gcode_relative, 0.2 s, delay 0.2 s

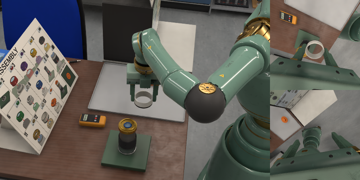R 380 -158 348, 0 0 -100, 0 -100 0, 110. L 348 405 202, 0 0 -100, -83 -55 0, 58. Base. Camera -87 1172 1032, 39 -63 -67, -84 -54 3

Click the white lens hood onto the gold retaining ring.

T2 G91 G1 X2.2 Y28.5 Z-8.4 A-0.1 B0.0 C0.6 S50.5
